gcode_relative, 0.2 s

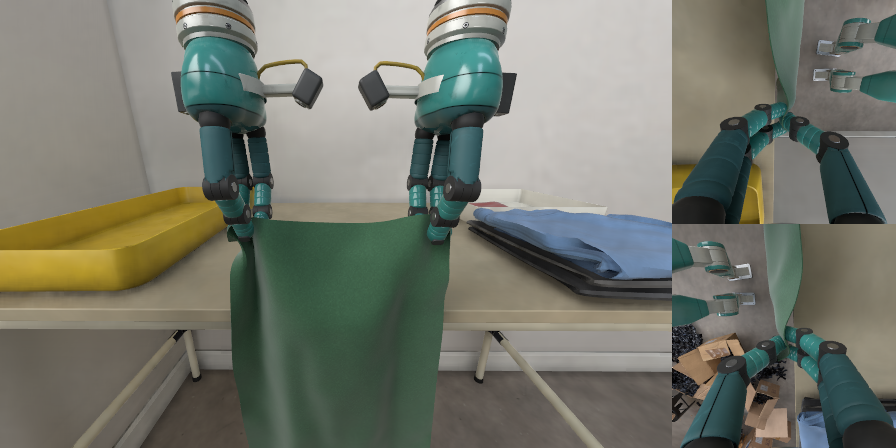R 412 -96 107, -7 5 -100, 100 -1 -7, 0, tips 0 -6 146, 12 4 148, -12 5 147. L 413 89 108, -6 -5 -100, -100 1 6, 0, tips 0 3 145, 12 -4 147, -12 -2 146. Base. Head 0 17. Camera 189 0 176, 96 0 -29, 0 -100 0

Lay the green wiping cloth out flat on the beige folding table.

T1 G91 G1 X14.7 Y0.0 Z-7.8 A-0.8 B1.0 C0.5 S0.0
T2 G91 G1 X14.3 Y1.3 Z-8.9 A0.9 B0.9 C0.0 S0.0
